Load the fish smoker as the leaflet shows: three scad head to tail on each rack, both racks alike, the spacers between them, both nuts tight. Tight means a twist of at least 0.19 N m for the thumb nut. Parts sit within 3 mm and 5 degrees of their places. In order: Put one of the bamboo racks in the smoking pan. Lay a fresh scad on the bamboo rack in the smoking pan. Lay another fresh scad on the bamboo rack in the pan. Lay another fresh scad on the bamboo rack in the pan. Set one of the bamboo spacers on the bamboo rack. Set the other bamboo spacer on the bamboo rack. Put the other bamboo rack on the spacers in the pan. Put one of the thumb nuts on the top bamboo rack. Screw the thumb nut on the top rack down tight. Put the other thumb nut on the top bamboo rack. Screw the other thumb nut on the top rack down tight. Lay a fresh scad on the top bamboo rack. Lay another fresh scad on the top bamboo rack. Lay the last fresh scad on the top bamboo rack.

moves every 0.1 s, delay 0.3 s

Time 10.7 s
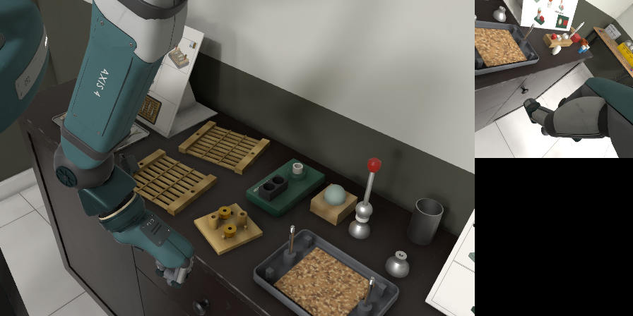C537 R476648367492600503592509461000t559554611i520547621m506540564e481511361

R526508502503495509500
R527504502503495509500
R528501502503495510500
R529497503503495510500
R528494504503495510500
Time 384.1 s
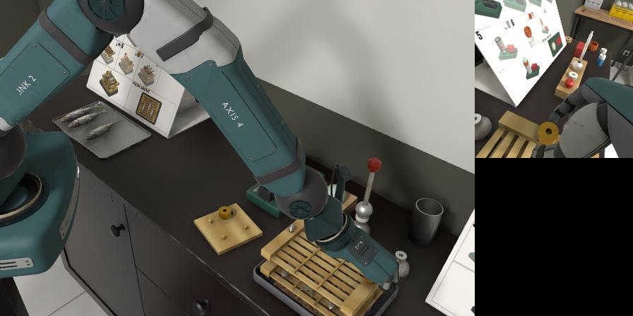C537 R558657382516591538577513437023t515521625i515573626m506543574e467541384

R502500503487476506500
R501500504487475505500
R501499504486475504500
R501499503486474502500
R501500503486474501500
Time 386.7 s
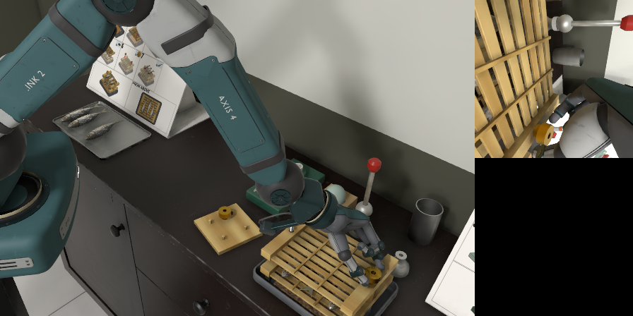C537 R557658383546569444568513572019t515523625i515571626m506543574e467541391

Rt501511497i501490497m500500497
Rt501509498i501492498
R501499500503503503500m500500497
R501499500506505506500m500500497
R501498500508507507500t500509498m500500497
R502498500509508507500i501492498m500500497
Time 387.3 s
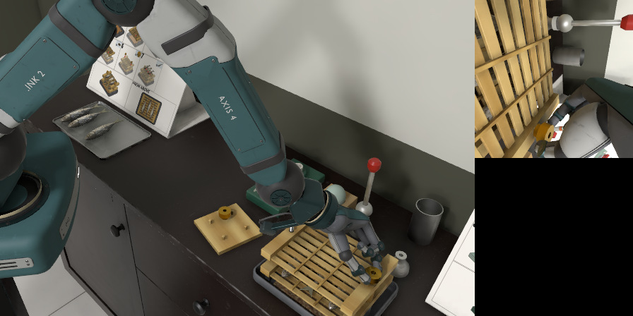C537 R557658383545569444569513571013t515527624i515565625m506544571e467541391

R502499500509509508500t501510498m500500497
R502498499509510508500t502512497i501491498m500500497
R502498499509511507500t502513497i501489498m500500497
R502498499509512506500i501489497m500500497
R502499499509512505500t502514497m500501498
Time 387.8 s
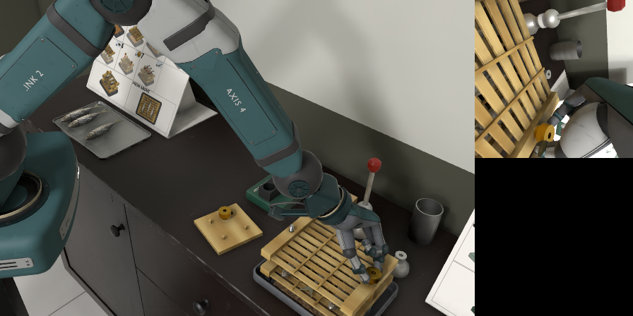C537 R558658383526583450577513562012t514527624i516565625m506544567e467541390

R502499499508511505500
R502499499507510504500
R501499499506509503500
hold
R500500499501502501500t502515496i502488497m500501499
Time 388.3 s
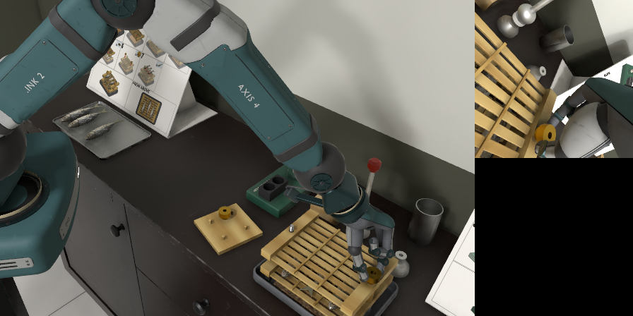C537 R558657383507592461588513547012t515527624i515564625m506544563e468542389

Rt502516495i502487496
R500500500
hold
R500499499503504501500
R501499499505508502500
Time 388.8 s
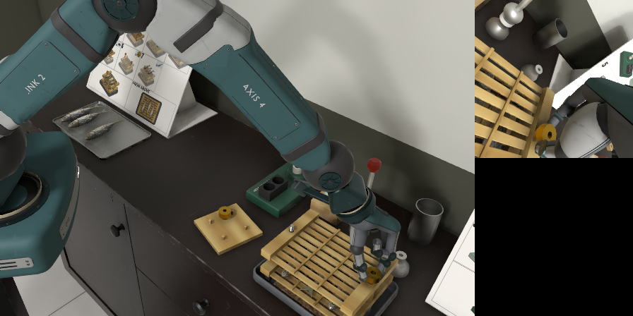C537 R558657383502594465590513541012t515528624i515565625m506545562e469542389

R501499499507511502500
R501499498507512502500
R501499498507513503500
R501499498508514502500
R501499498508514501500
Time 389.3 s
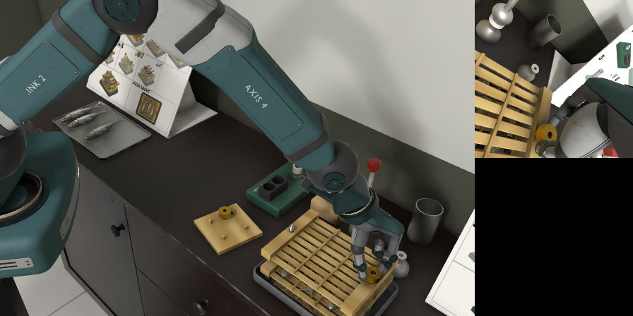C537 R558657383496596473595513530012t514528624i515565625m506546562e469543388

R501499498508514501500
R500499498507513501500
R500499498507512500500
R500499498506512500500
R500500498505510500500
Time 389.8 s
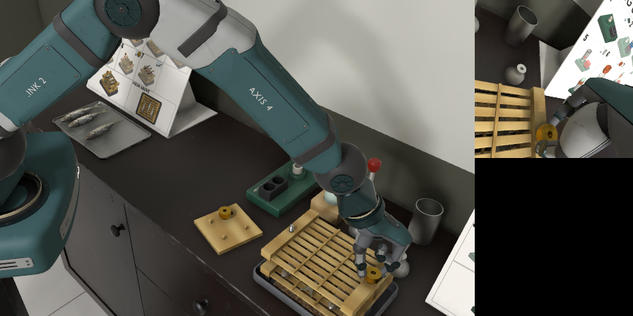C537 R558657382488599490599513506012t514528624i515565625m506546562e470544387

R500500498503506500500
hold
hold
R499499499502504500500
R499499499505509500500
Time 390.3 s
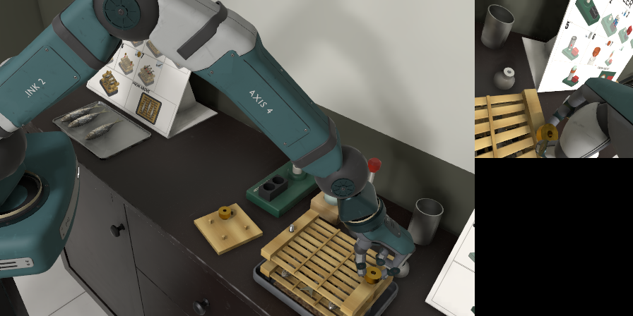C537 R559657382487599501599513491012t515528624i515565625m506546562e470544386

R499500499506512499500
R499500498507513498500
R499500498507513498500
R499500498507513498500
R499500499507513498500
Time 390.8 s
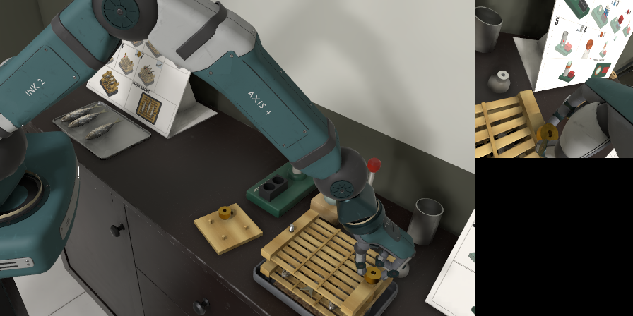C537 R558657382489599510597513478012t515528624i515565625m506546562e469543386

R498500499508513497500
R498500498507513497500
R498500498507512497500t504514496
R498500499507511497500
R498500499506510497500
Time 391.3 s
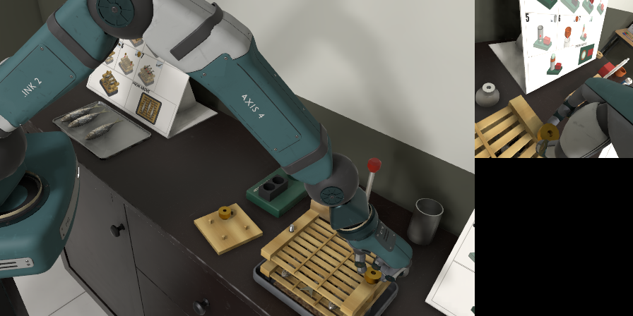C537 R558657382499597525589513456012t514529624i515565625m506546562e468542385

R498500500503506498500
hold
R499500500500500500500
hold
hold
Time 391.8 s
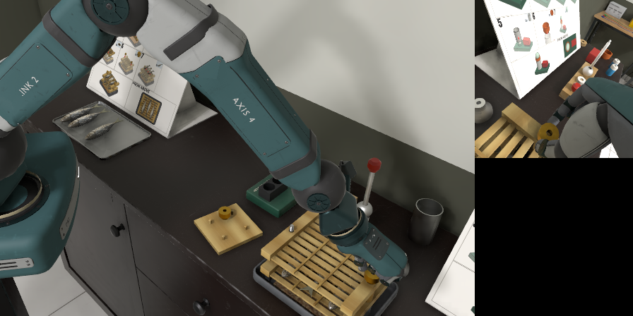C537 R558657382508594534582513444012t515529624i515566625m506546562e468542385

R499500500502504499500
R498500500505508496500
R498500500506510495500
R497500500507511494500
R497500500508511493500
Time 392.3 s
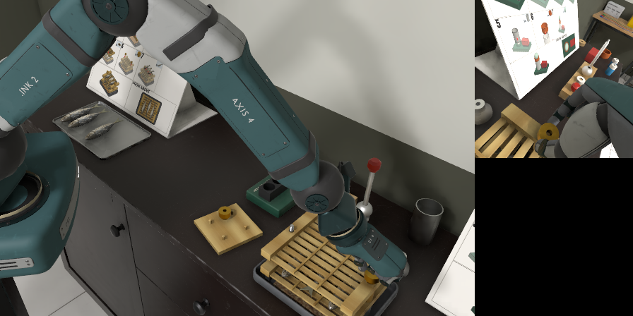C537 R558657382511593536579513441012t516528624i515565625m506546562e467541385

R497501500508511492500
R497501500508511491500
R496501500509511491500
R496501500509510490500
R497502500508509489500t501513497i502485496
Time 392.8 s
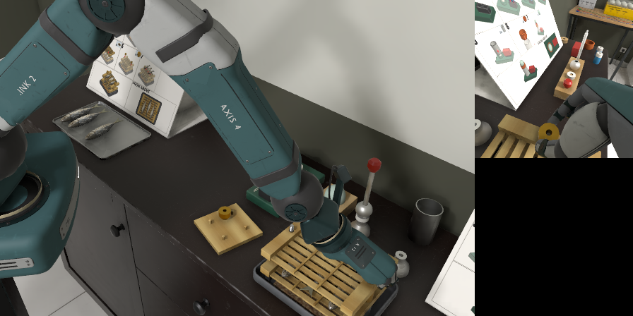C537 R558657381532584544568512427012t515529624i515566625m506546562e467541384

R497502500508508490500
R497501500508508490500
R497502500507506490500
R497502501506505491500
R498502501504503494500
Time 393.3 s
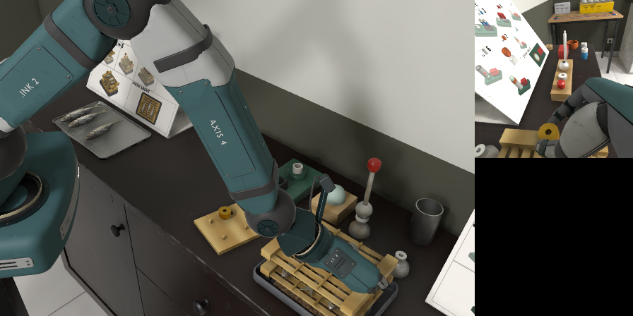C537 R558657381555568549556513418012t515529624i515566625m506546562e469543384

hold
hold
Rt502509498i502489497
Rt501503499i501496499
Rt500499500i500501500
